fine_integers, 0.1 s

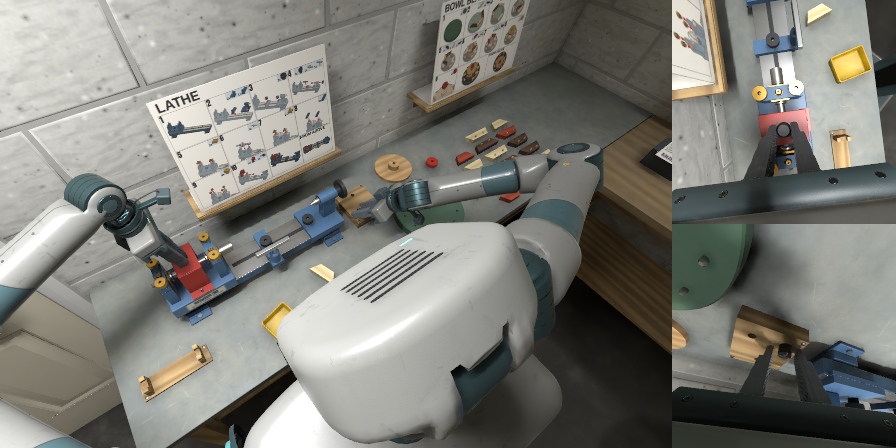R 558 -373 44, 61 20 -76, -31 95 0, 35. L 589 148 209, 0 -21 -98, -100 0 0, 23. Base. Camera 49 83 926, 47 -34 -82, -57 -82 1
55804,-37347,4355,-3855,24134,1456,3507,58876,14760,20899,21151,-21074,2194,2310,0,0,0

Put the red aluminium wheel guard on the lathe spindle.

55796,-37350,4363,-3853,24133,1454,3507,58888,14842,20581,21131,-21055,2128,76,-1,3,-2
